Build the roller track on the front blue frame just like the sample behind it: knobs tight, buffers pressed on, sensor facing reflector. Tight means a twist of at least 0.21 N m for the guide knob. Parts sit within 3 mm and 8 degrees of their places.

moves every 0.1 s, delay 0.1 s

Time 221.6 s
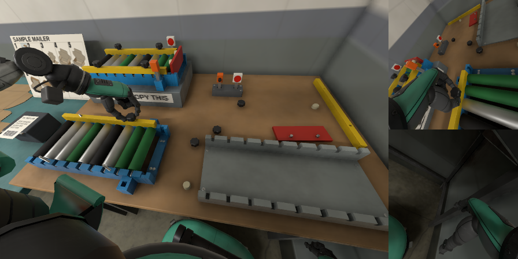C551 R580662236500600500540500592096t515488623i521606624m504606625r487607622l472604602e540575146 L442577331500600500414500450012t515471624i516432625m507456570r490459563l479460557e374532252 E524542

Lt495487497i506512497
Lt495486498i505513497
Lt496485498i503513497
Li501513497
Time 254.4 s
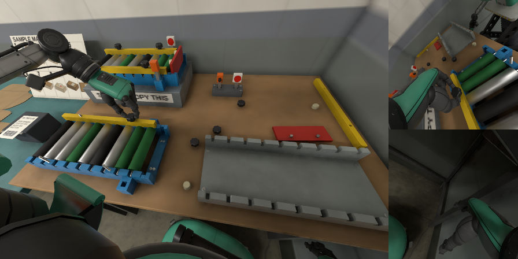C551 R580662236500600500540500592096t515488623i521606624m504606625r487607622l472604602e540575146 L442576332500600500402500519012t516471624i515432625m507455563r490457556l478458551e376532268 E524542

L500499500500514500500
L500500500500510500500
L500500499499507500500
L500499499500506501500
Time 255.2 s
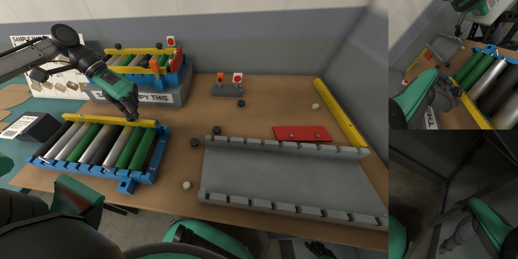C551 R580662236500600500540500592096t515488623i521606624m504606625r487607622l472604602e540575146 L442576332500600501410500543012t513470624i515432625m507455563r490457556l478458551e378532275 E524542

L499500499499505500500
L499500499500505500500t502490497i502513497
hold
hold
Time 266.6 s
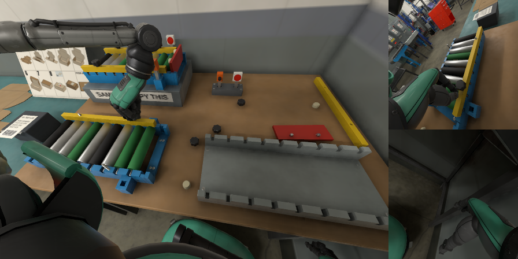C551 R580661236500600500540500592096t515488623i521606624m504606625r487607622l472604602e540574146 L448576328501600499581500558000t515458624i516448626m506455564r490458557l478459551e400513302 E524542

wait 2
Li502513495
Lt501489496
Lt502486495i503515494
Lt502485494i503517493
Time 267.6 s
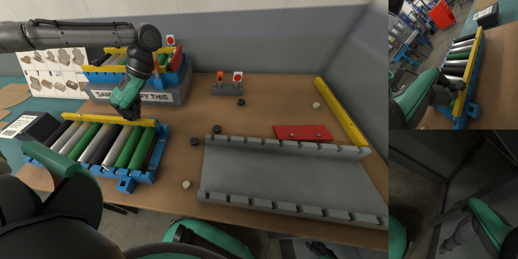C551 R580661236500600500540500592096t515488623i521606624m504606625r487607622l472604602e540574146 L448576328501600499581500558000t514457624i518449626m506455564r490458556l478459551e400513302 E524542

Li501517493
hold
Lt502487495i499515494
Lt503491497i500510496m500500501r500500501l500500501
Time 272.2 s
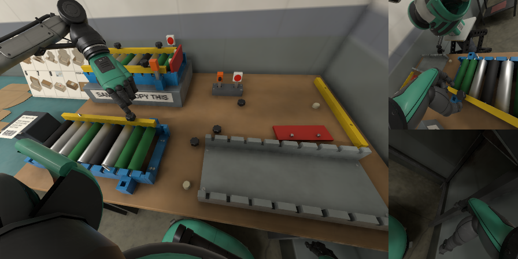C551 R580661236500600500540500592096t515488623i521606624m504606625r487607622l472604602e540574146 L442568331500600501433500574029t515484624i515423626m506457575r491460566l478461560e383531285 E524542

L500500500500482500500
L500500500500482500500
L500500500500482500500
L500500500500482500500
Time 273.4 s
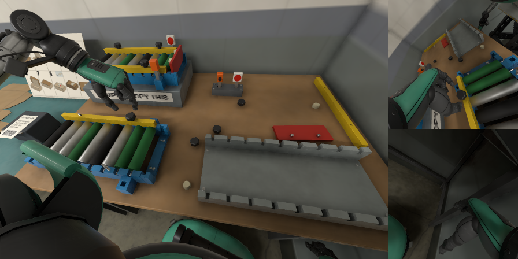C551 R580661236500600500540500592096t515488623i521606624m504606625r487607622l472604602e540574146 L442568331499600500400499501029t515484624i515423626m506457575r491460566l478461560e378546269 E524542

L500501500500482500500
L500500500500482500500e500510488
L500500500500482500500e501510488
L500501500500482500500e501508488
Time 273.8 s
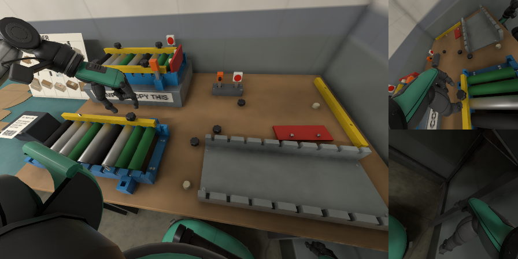C551 R580661236500600500540500592096t515488623i521606624m504606625r487607622l472604602e540574146 L442568331500600500404500474029t515484624i515423626m506457575r491460566l478461560e377550263 E524542

L500502499501482500500e500506487
L500504499501483500500e500506488
L500503500500483500500e501506489
L500502500500482500500e501504490
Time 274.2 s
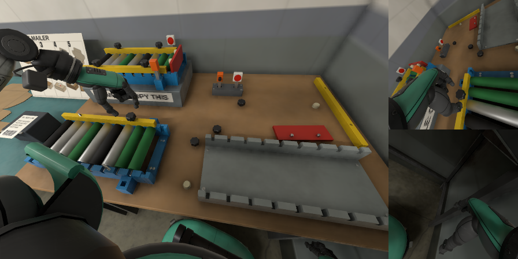C551 R580661236500600500540500592096t515488623i521606624m504606625r487607622l472604602e540574146 L442570331500600500414500449029t515484624i515423626m506457575r491460566l478461560e377553257 E524542

L500504500500483500500e500502490
L500509500500486501500e500503491
L500510500500491500500
L500507500500496500500
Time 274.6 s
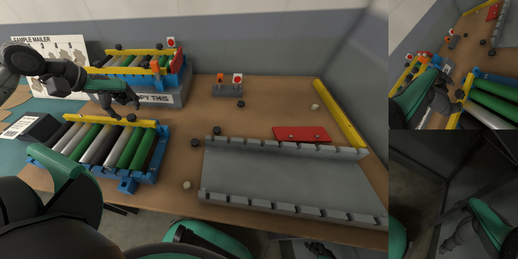C550 R581662236500600500540500592096t515488623i521606624m504606625r487607622l472604602e540575146 L442573332499600500428500430029t515484624i515423626m506457575r491460566l478461560e378556254 E524542

hold
hold
L500500500
L500503499
L501505499
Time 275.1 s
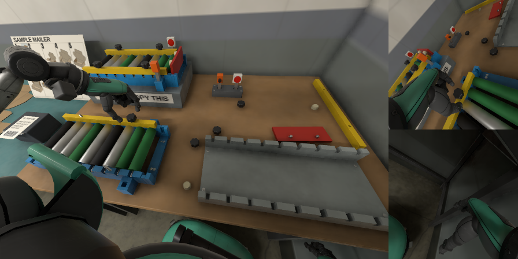C550 R581662236500600500540500592096t515488623i521606624m504606625r487607622l472604602e540575146 L442574332499600500430500429029t515484624i515423626m506457575r491460566l478461560e378556252 E524542

L501506499
L501506499
L500504499
hold
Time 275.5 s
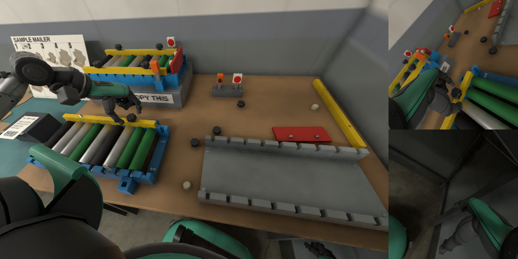C550 R581662236500600500540500592096t515488623i521606624m504606625r487607622l472604602e540575146 L442577331499600500430500429029t515484624i515423626m506457575r491460566l478461560e378556251 E524542

L500500500
hold
Lt500495500i500504500
Lt500493500i500507500
hold
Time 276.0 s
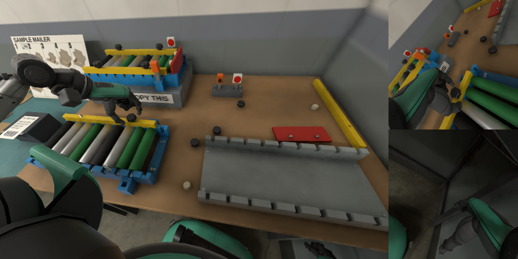C550 R581662236500600500540500592096t515488623i521606624m504606625r487607622l472604602e540575146 L442577331499600500430500429026t515481625i515425626m506457574r491460566l478461560e378556251 E524542

Lt500495500i500507500
Lt500496500i500507500
Lt500496500i500507500
Lt500495500i500502499
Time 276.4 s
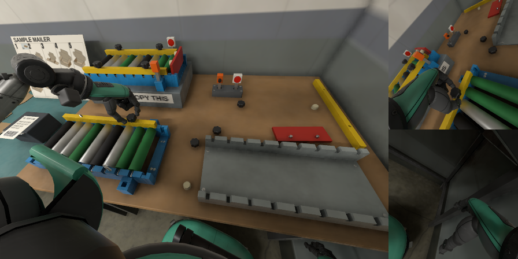C550 R581662236500600500540500592096t515488623i521606624m504606625r487607622l472604602e540575146 L442577331499600500430500429016t515475625i515431626m506457574r491460566l478461560e378556251 E524542

Lt500495500
Lt500495499i501511498
Lt501484495i503523494m500500497r500499498l501499498
Lt502474490i505533488r500500497
Lt503470488i506534485m500500497l501500497
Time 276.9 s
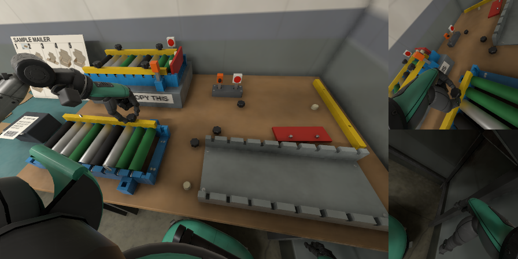C550 R581662236500600500540500592096t515488623i521606624m504606625r487607622l472604602e540575146 L442577331500600500430500429012t515472624i515434626m506457573r490460565l479461559e378556251 E524542

Lm500500497r500500497l500500497
Lm500500497r500500497
Lm500500497l500500498
Lm500500497r499500497l500499498
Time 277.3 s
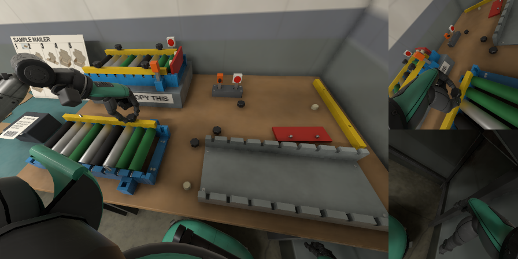C550 R581662236500600500540500592096t515488623i521606624m504606625r487607622l472604602e540575146 L442577331500600500430500429011t516472624i516435626m506457569r491460561l479461555e378556251 E524542

hold
L500500499500501500500m500500497r500499497l500499498
L500500499500505500500
L500500499500509500500m500500497r500499498l500499498
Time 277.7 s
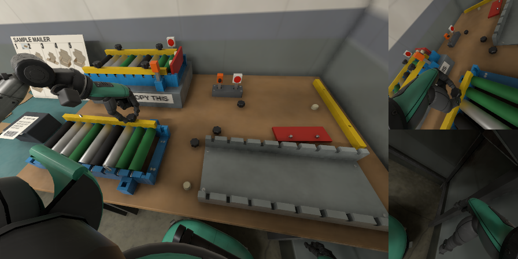C550 R581662236500600500540500592096t515488623i521606624m504606625r487607622l472604602e540575146 L442577331500600501429500430011t516472624i516435626m506457566r490459558l479459553e378556251 E524542

L500500499499511500500
L500501498499512500500e500501507
L500501498500513501500t500471488m500498499r500498499e500501507
L500501498500512501500e501500507
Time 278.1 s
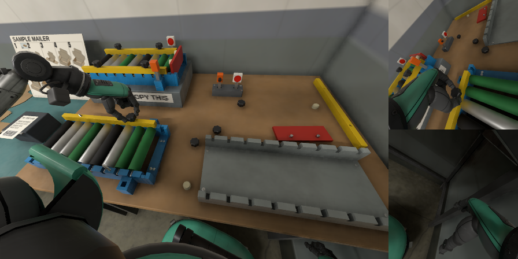C551 R580662236500600500540500592096t515488623i521606624m504606625r487607622l472604602e540574146 L442576331500600501418500442011t518471624i515434626m506457563r490459557l478459552e377555252 E524542

L500500498499512500500
L500500498499513500500
L500500498499513500500t496472489
L500500498500512500500
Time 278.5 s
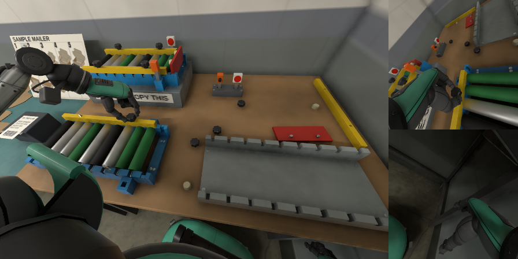C551 R581662236500600500540500592096t515488623i521606624m504606625r487607622l472604602e540575146 L442577331500600501410500457012t521471624i515434626m506455563r490457556l478459551e378555255 E524542

L500500498500509500500
L499500499500506500500
L499500500500505500500t494472489i506534485
L499500499499505500500
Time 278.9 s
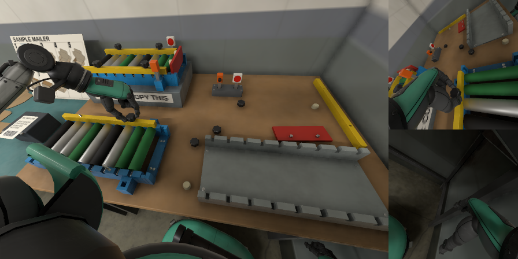C551 R580662236500600500540500592096t515488623i521606624m504606625r487607622l472604602e540575146 L442577331500600501405500468011t520471624i515434626m506455563r490457556l478459551e377553257 E524542

L499500499499505500500
L499500500500505500500
L499500500500507500500
L499500500500510501500t492472489
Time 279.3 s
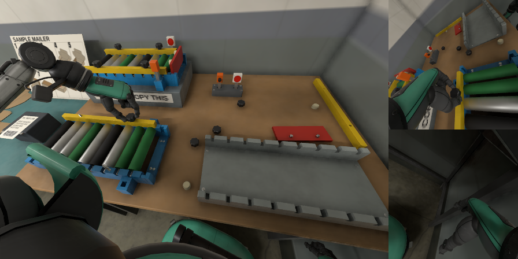C551 R580662236500600500540500592096t515488623i521606624m504606625r487607622l472604602e540575146 L442577331500600501403500474011t520471624i515434626m506455563r490457556l478459551e377553259 E524542

L499500500500509501500e501499508
L499500500500506500500
L499499500500505500500
L499499500500505500500
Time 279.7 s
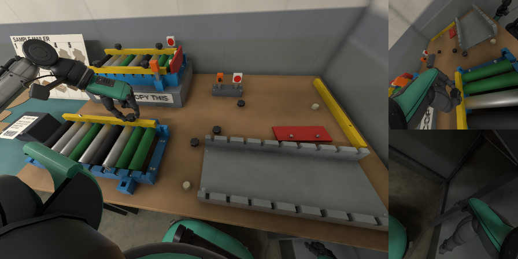C551 R580662236500600500540500592096t515488623i521606624m504606625r487607622l472604602e540575146 L442577331500600501401500484011t520471624i515434626m506455563r490457556l478459551e377552261 E524542

L499500501500505500500t491473489
L499499501500505500500
L499499501500505500500
L499500501500505500500
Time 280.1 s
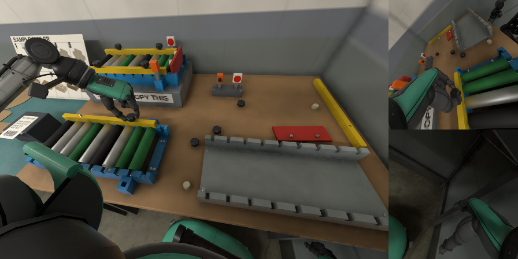C551 R580662236500600500540500592096t515488623i521606624m504606625r487607622l472604602e540575146 L442577331500600501400500490011t520471624i515434626m506455563r490457556l478459551e377551263 E524542

L499500501500505501500t489472488i506534484
L499500501500505501500
L499500501500505500500
L499500501500505500500
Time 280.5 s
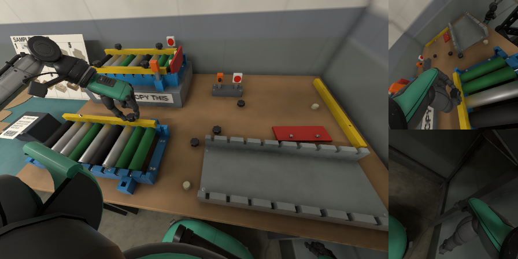C551 R580662236500600500540500592096t515488623i521606624m504606625r487607622l472604602e540575146 L442577331500600500400500496011t519471624i516435626m506455563r490457556l478459551e377550264 E524542

L499500502500504500500
L499500503500504500500
L499500503500505500500
L499500503500505501500
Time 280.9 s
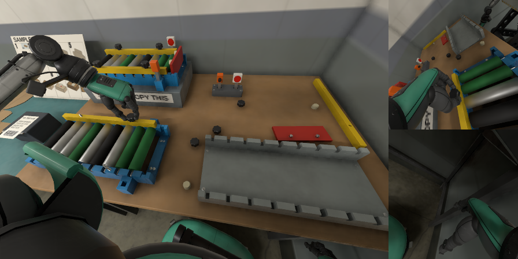C550 R580662236500600500540500592096t515488623i521606624m504606625r487607622l472604602e540575146 L442577330500600500400500502011t518471624i516436626m506455563r490457556l478459551e377550265 E524542

L499500503500505501500
L499500504501505500500
L499500504501508500500
L499500504501511500500
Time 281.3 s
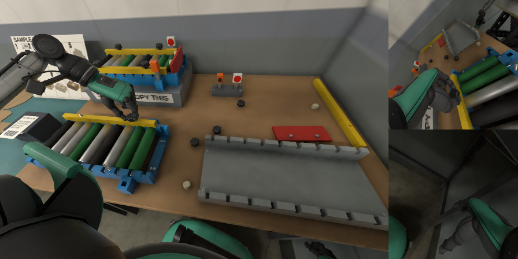C550 R580662237500600500540500592096t515488623i521606624m504606625r487607622l472604602e540575147 L442577330500600500400500509010t518470624i517436625m506455563r490457556l478459551e377549267 E524542

L499500505500512500500
L500500507501512500500t501473489i503529487
L501500507501512500500
L500500507500512500500
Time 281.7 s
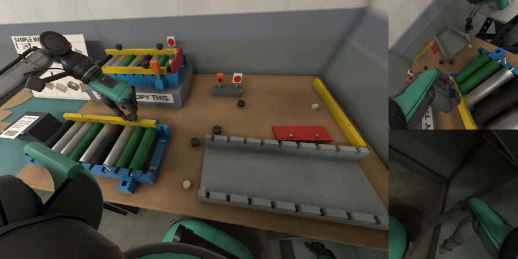C550 R581662237500600500540500592096t515488623i521606624m504606625r487607622l472604602e540575147 L442577330500600500403500526007t520469623i517439625m506455563r490457556l478459551e378546270 E524542

L500499506500511500500
L500499506501511500500t496475490
L500500506501512500500
L500500506501512500500t493476490i504530486
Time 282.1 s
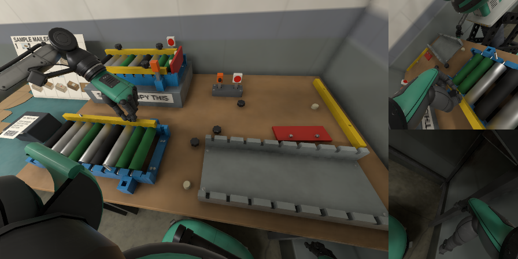C550 R581662237500600500540500592096t515488623i521606624m504606625r487607622l472604602e540575147 L442577330500600500409500542006t523468623i517438625m506455563r490457556l478459551e379542275 E524542

L500500505501511500500
L500500505501511500500t490477491
L500500505501512501500
L500500505500512501500t488477490i505531485
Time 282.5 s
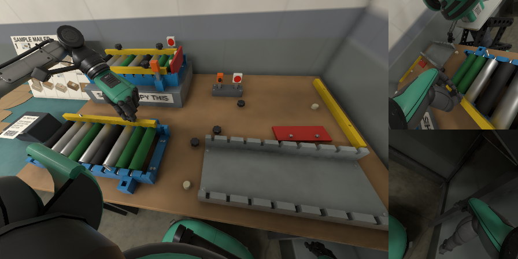C550 R581662237500600500540500592096t515488623i521606624m504606625r487607622l472604602e540575147 L442577330500600500418500557006t525467623i516438625m506455563r490457556l478459551e380539278 E524542

L500499506500512500500t494477490i505529486
L501500506501512500500
L502499507501512500500
L502499507501511500500t493487494i505527487
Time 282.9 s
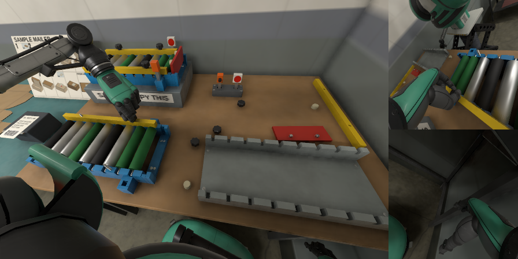C550 R581662237500600500540500592096t515488623i521606624m504606625r487607622l472604602e540575147 L442577330500600500430500571000t527457619i516440624m506455563r490457556l478459551e381535283 E524542

L501499507501511500500
L501499507501511500500
hold
L501498507501502500500
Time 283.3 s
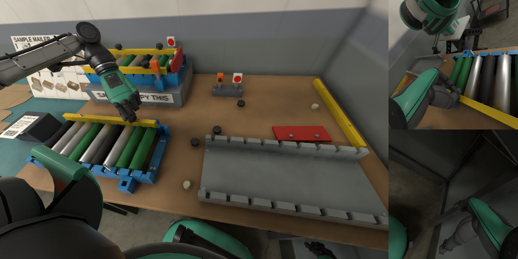C550 R581662237500600500540500592096t515488623i521606624m504606625r487607622l472604602e540575147 L442577330500600499442501581000t529455619i516440624m506455563r490457556l478459551e383532286 E524542

hold
hold
L500501502500500500500
hold
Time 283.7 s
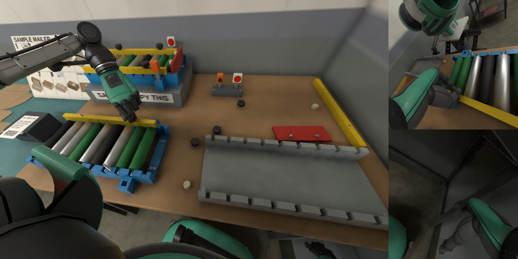C550 R581662237500600500540500592096t515488623i521606624m504606625r487607622l472604602e540575147 L442577330501600499442501582000t529454618i516440624m506455563r490457556l478459551e383532287 E524542

Lt491489496i505528487
hold
hold
Lt494492496i505527487
L500500506t495497499i504523490m500500501r499500501
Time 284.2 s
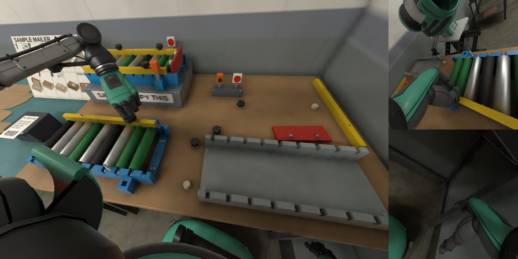C550 R580662237500600500540500592096t515488623i521606624m504606625r487607622l472604602e540575147 L442577329500600499443501582000t525448617i517445624m506455563r490457556l478459551e383532286 E524542

Lt492512504i501505497m500501505r500502503l500500502
Lt490529507i499483501m500501508r500502505l501503505
Lt490533507i499476501m500501509r500502508l500502504
Lt488537507i498476501
Lt485544505i499488500m500501503r500500504l500500502
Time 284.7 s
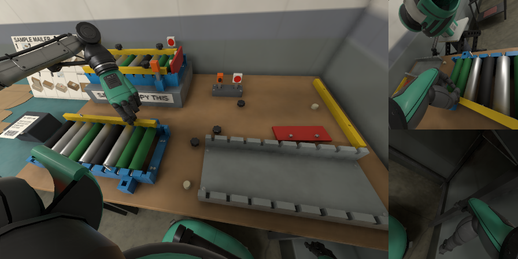C550 R581662237500600500540500592096t515488623i521606624m504606625r487607622l472604602e540575147 L442577329500600499443501582000t526454618i516427625m506456572r490460563l478461556e383533286 E524542

Lt484545504i500497500m500500502r500500502
Lt484535498l501500502
Lt499501500i500501500l501500502
Lt504487501
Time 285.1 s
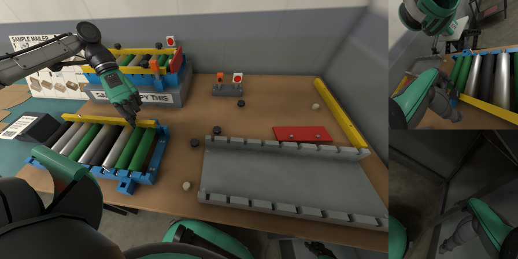C551 R580662236500600500540500592096t515488623i521606624m504606625r487607622l472604602e540575146 L442578330500600499442501582050t509503622i515420625m506456574r490460566l479461558e383532285 E524542

Lt506484502
Lt503491501l500500501
hold
hold
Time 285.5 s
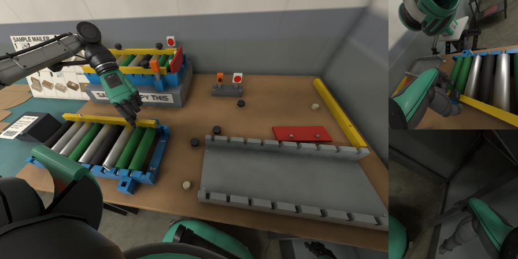C551 R581662236500600500540500592096t515488623i521606624m504606625r487607622l472604602e540575146 L442577330500600499442501582034t515487624i515421625m506456574r490460566l479461559e383532286 E524542

hold
hold
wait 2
L500496501
L501490503501500500500
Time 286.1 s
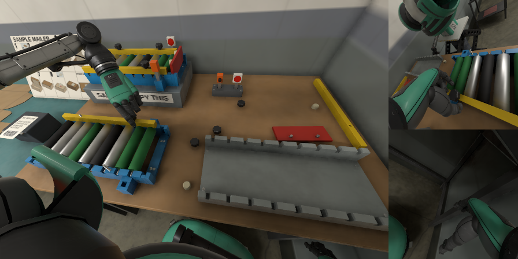C551 R581662236500600500540500592096t515488623i521606624m504606625r487607622l472604602e540575146 L442577330500600499442501582033t515486625i515421625m506456574r490460566l479461560e383532286 E524542

L501487503
L500487501
L500489500500496500500
L500494500500489500500
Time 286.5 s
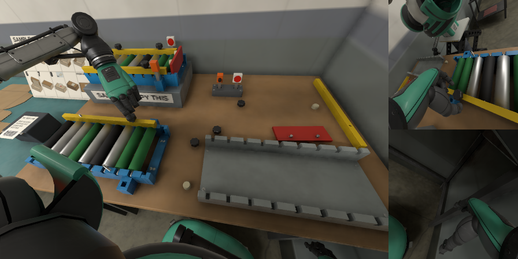C551 R580662236500600500540500592096t515488623i521606624m504606625r487607622l472604602e540575146 L442573331500600500442500582033t515486625i515421625m506456574r490460566l479461560e383531286 E524542

L500498500500484500500
L500500500500482500500
L500500500500482500500
L500500500500482500500
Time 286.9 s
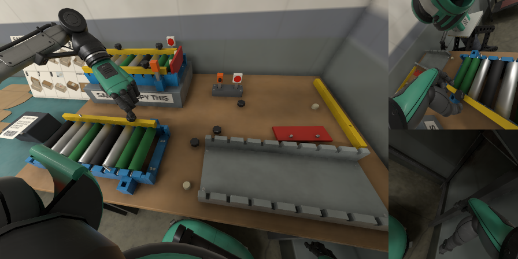C551 R581662236500600500540500592096t515488623i521606624m504606625r487607622l472604602e540575146 L442571331500600500426500568033t515486625i515421625m506456574r490460566l479461560e381534283 E524542

L500499500500481500500
L500499500500481500500
L499500500500482500500e496514486
L500500500500482500500
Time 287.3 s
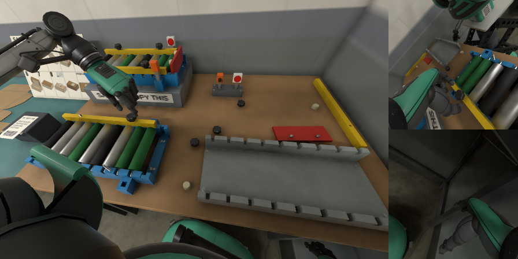C551 R581662236500600500540500592096t515488623i521606624m504606625r487607622l472604602e540575146 L442571331500600500410500544033t515486625i515421625m506456574r490460566l479461560e379538277 E524542

L500500500500481500500
L500499499500481500500
L500499499500482500500
L500499500501482500500
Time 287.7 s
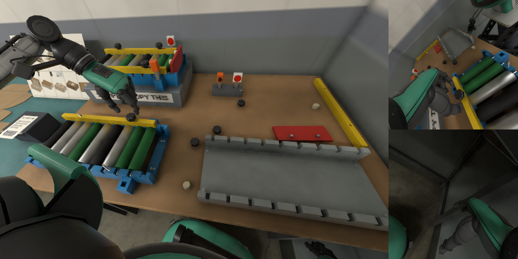C551 R580662236500600500540500592096t515488623i521606624m504606625r487607622l472604602e540575146 L442571331500600500402500518033t515486625i515421625m506456574r490460566l479461560e377543270 E524542

L500500500500482500500e499512486
L500500500500482500500
L500500500500482500500
L500500500500481500500
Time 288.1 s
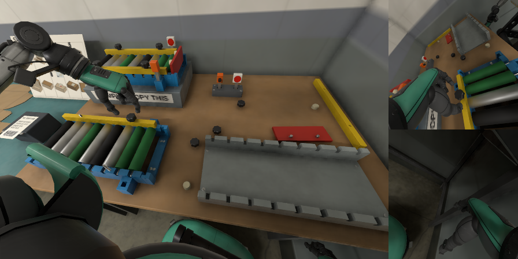C551 R581662236500600500540500592096t515488623i521606624m504606625r487607622l472604602e540575146 L442571331500600500400500490033t515486625i515421625m506456574r490460566l479461560e377548264 E524542

L500499500501481500500
L500499500501482500500
L500500500500486500500e501507491
Le501505497
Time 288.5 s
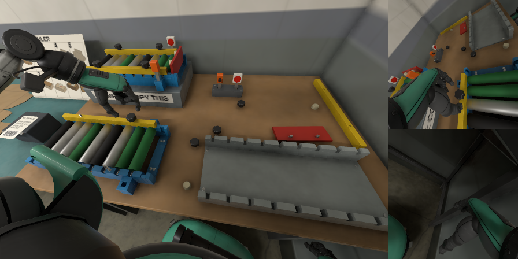C551 R581662236500600500540500592096t515488623i521606624m504606625r487607622l472604602e540575146 L442571331500600500407500463033t515486625i515421625m506456574r490460566l479461560e377550258 E524542

hold
L500500500500500500500
hold
hold
